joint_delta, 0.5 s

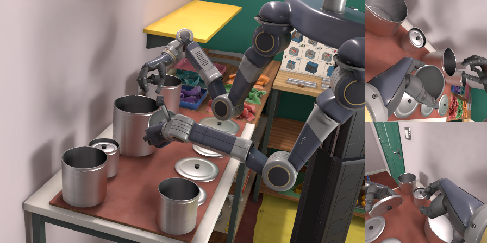R joints 53 27 7 97 56 -108 -19, 416 -404 292, 17 53 -83, 98 -8 15, 26, tips 15 26 124, 24 67 125, 6 67 125, -10 40 66, -21 39 59. L joints -28 30 -14 67 56 -58 56, 415 -262 221, -51 -84 -17, -73 32 60, 96, tips 15 18 121, 21 -107 124, 4 -106 125, -13 -103 122, -28 -101 104. Torso joints 728. Base. Camera 896 1106 910, -34 -84 -42, -94 33 9

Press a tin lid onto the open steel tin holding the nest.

R504494518500547478510499t500500500i500500500m500500501r500500500l500500499 L473456553488652549492498t498487503i499509503m500506501r500504501l500500500 B500500500
